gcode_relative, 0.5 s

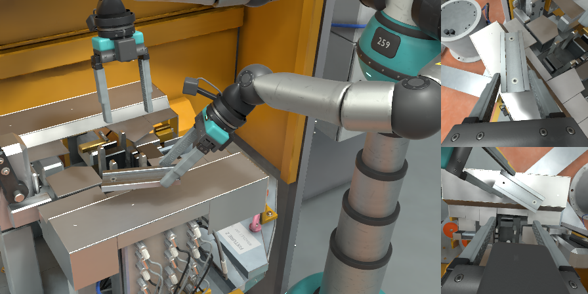R 576 -125 264, 1 25 -97, 100 1 1, 69. L 543 -36 175, 62 -25 -75, -42 -91 -5, 52. Camera 926 715 811, -45 -69 -57, -85 52 5

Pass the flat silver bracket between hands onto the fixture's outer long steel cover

T1 G91 G1 X-0.3 Y-27.4 Z11.7
T2 G91 G1 X-10.7 Y-0.9 Z-24.4 A-3.5 B-2.4 C23.9 S41.8
